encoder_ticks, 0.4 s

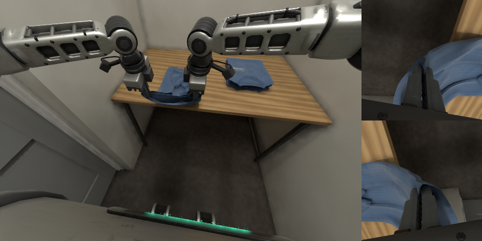R joints 102 11 -104 87 90 -76 -14, 485 4 220, 22 0 -98, -98 0 -22, 3. L joints 93 49 -92 108 81 -83 -30, 471 195 220, 21 0 -98, 98 -1 21, 4. Torso joints 443. Base. Head 8 52. Camera 114 10 529, 61 9 -79, 14 -99 0
3208,2177,865,3043,3073,1183,1893,3,3101,2600,1002,3275,2968,1100,1701,4,443,0,0,2048,2139,2640

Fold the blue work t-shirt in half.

3224,2181,891,3046,3113,1149,1884,2,3122,2609,1022,3283,3017,1062,1696,1,443,0,0,2048,2139,2640
